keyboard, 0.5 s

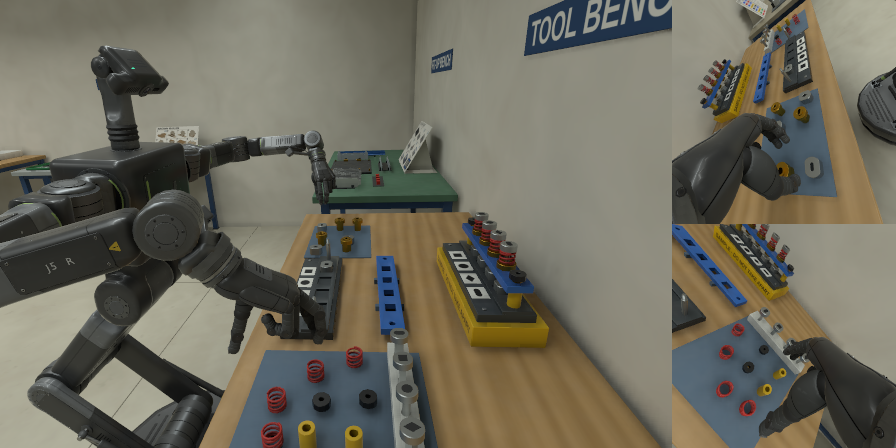R -99 337 441, 0 100 0, 98 0 22, 96, tips 15 -12 123, 23 106 124, 6 106 125, -10 40 66, -21 39 60. L -72 389 1324, 0 100 0, -32 0 95, 48, tips 15 -15 124, 24 -78 125, 6 -78 125, -10 -40 66, -22 -39 59. Base. Camera 1359, -1 35 94, 100 4 0

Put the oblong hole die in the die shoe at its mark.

L> f49 s1 z6
